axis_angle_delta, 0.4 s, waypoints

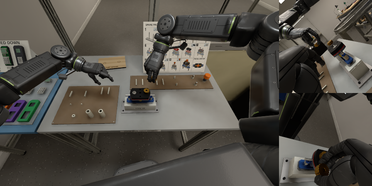R 457 -163 168, 0 0 -100, -70 71 0, 18, tips 13 24 104, 21 55 105, 6 55 106, -8 34 49, -17 32 45. L 518 61 133, -15 -40 -90, 32 84 -43, 46, tips 12 1 103, 13 -79 103, 5 -36 62, -8 -33 55, -18 -32 50. Base. Head -13 53. Camera 127 -17 534, 58 -13 -80, -23 -97 0

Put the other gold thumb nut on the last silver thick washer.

right position: -2.4 8.7 0.5; rotation: 0.01 0.00 1.00 19.2; gripper: 0.4; thumb: 0.2 2.1 -0.7; index: -0.2 -1.1 -0.3; middle: -0.1 -1.1 -0.4; ring: 0.0 0.0 0.0; little: 0.0 0.0 0.0
left position: 0.0 0.0 0.0; gripper: 4.6; thumb: 0.1 -0.1 0.1; index: 0.0 0.1 0.0; middle: 0.0 0.0 0.0; ring: 0.0 0.0 -0.1; little: 0.0 0.0 0.0
base: 0.0 0.0 0.0
head: 0.1 -0.1
